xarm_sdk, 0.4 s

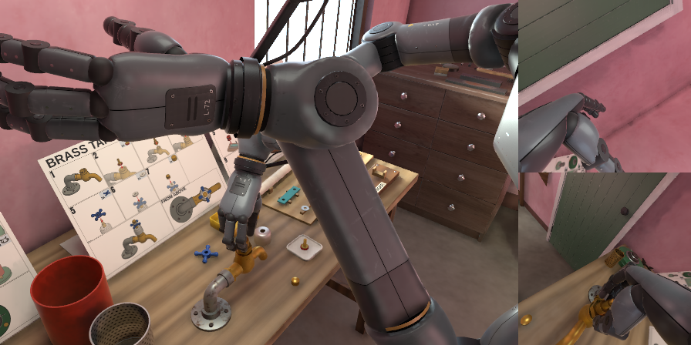R 546 -81 138, -1 -1 -100, 26 97 -1, 31, tips 17 23 123, 26 70 125, 6 71 125, -13 40 66. L 621 245 625, 93 -33 17, -33 -94 -2, 96, tips 17 13 122, 29 -106 123, 6 -107 125, -18 -107 121. Base. Camera 408 544 721, 14 -82 -55, -98 -17 0
right.set_servo_cartesian([546.1, -81.5, 137.8, -179.5, -0.3, 164.8])
right.set_gripper_position(272)
right.move_thumb(16.6, 23.2, 123.2)
right.move_index(25.6, 70.1, 124.6)
right.move_middle(5.6, 70.7, 124.9)
right.move_ring(-13.1, 40.4, 65.7)
left.set_servo_cartesian([620.7, 245.3, 624.5, -6.2, -80.0, 166.7])
left.set_gripper_position(850)
left.move_thumb(16.9, 12.6, 122.0)
left.move_index(29.1, -106.0, 123.5)
left.move_middle(5.6, -106.9, 124.6)
left.move_ring(-18.0, -107.0, 121.0)
base.move(0.0, 0.0, 0.0)

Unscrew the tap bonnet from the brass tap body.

right.set_servo_cartesian([544.2, -77.5, 138.2, -180.2, -0.3, 124.4])
right.set_gripper_position(275)
right.move_thumb(16.7, 23.3, 123.2)
right.move_index(25.2, 70.2, 124.5)
right.move_middle(5.6, 71.4, 124.9)
right.move_ring(-13.2, 40.6, 66.2)
left.set_servo_cartesian([621.1, 245.4, 624.3, -5.9, -80.0, 166.4])
base.move(0.1, 0.0, 0.0)
